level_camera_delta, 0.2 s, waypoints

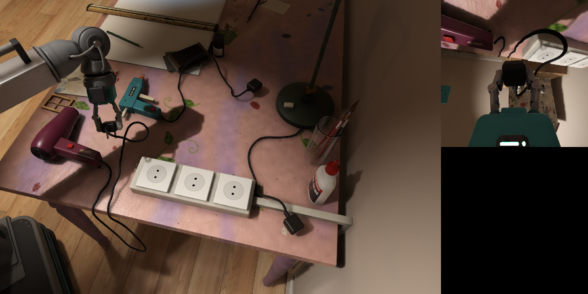R -265 626 455, 7 84 -54, 99 0 13, 35. Camera 761, 1 85 53, 100 -1 0

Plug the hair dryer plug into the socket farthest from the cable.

R511508491508486501465
